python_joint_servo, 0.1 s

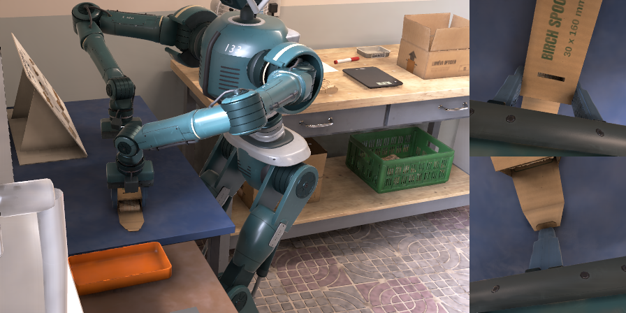R joints 98 44 -120 128 -104 60 21, 343 -135 26, 6 12 -99, 91 -42 0, 0. L joints 96 28 -117 95 -71 56 -58, 444 74 26, -11 -25 -96, -91 42 0, 61. Torso joints 354. Base. Camera 1181 1335 888, -58 -68 -44, -78 63 6
right.servo_j([1.715, 0.771, -2.101, 2.231, -1.816, 1.040, 0.364])
right.gripper.move(0.000)
left.servo_j([1.679, 0.497, -2.050, 1.653, -1.247, 0.978, -1.017])
left.gripper.move(0.061)
torso.move(0.354)
base.move(0.000, 0.000, 0.000)

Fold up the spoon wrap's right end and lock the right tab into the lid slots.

right.servo_j([1.702, 0.865, -2.072, 2.278, -1.881, 0.933, 0.349])
left.servo_j([1.677, 0.493, -2.049, 1.654, -1.244, 0.975, -1.013])
left.gripper.move(0.053)
